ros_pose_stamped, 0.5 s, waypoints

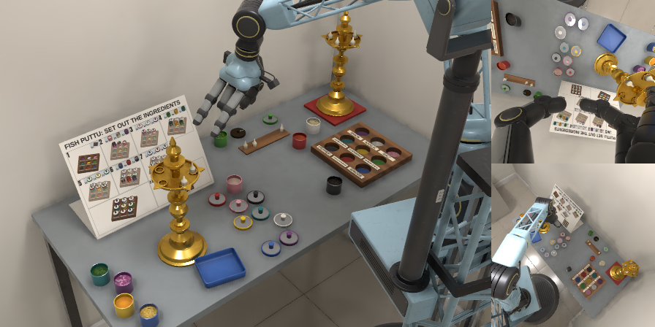R 478 435 391, 13 9 -99, -53 85 1, 21, tips 0 -23 158, 30 124 157, 0 21 160, -30 125 157. Base. Camera -792 842 1284, 74 -25 -63, -32 -95 0
pose: {position: {x: 0.4782, y: 0.4349, z: 0.3909}, orientation: {x: -0.272, y: 0.959, z: 0.027, w: 0.075}}
gripper: {position: 0.0208}
thumb: {thumb_x: 0.0000, thumb_y: -0.0233, thumb_z: 0.1579}
index: {index_x: 0.0303, index_y: 0.1243, index_z: 0.1570}
middle: {middle_x: 0.0000, middle_y: 0.0207, middle_z: 0.1602}
ring: {ring_x: -0.0303, ring_y: 0.1245, ring_z: 0.1571}
base: {forward: 0.0000, left: 0.0000, turn_left: 0.000}

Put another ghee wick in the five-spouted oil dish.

pose: {position: {x: 0.6141, y: 0.3543, z: 0.2602}, orientation: {x: -0.398, y: 0.913, z: 0.042, w: 0.080}}
thumb: {thumb_x: 0.0000, thumb_y: -0.0230, thumb_z: 0.1579}
index: {index_x: 0.0303, index_y: 0.1234, index_z: 0.1572}
middle: {middle_x: 0.0000, middle_y: 0.0208, middle_z: 0.1601}
ring: {ring_x: -0.0303, ring_y: 0.1247, ring_z: 0.1575}
